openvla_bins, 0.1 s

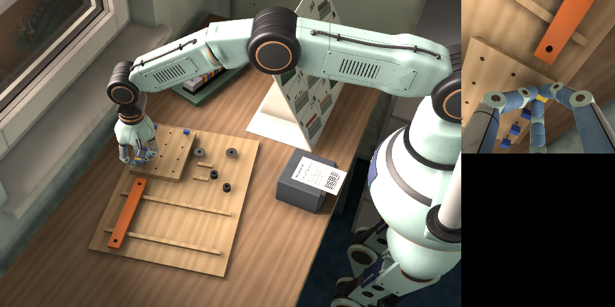R -228 13 1439, -1 66 75, -98 -17 14, 5, tips 0 -9 146, 10 5 146, -11 5 146. Base. Camera 1149, 1 -66 -75

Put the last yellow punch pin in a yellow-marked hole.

128 128 128 128 128 128 0 128 128 128 128 128 128 128 129 128 128 128 128
